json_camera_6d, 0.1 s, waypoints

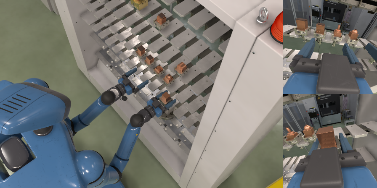R 153 16 1671, 78 -55 29, 62 68 -39, 59. L -4 -100 1738, 78 -55 29, 62 68 -39, 94. Base. Camera 2596, -2 -49 -87
{"right": {"position": [0.153, 0.016, 1.671], "rotation": [-0.022, -0.486, -0.874, 0.622, 0.678, -0.392], "gripper": 0.059}, "left": {"position": [-0.004, -0.100, 1.738], "rotation": [-0.016, -0.492, -0.871, 0.620, 0.678, -0.395], "gripper": 0.094}, "base": [0.000, 0.000, 0.000]}

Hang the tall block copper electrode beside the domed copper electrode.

{"right": {"position": [0.149, 0.012, 1.671], "rotation": [-0.018, -0.491, -0.871, 0.617, 0.680, -0.396], "gripper": 0.040}, "left": {"position": [-0.009, -0.099, 1.737], "rotation": [-0.024, -0.489, -0.872, 0.624, 0.674, -0.395], "gripper": 0.094}, "base": [-0.001, 0.000, 0.000]}
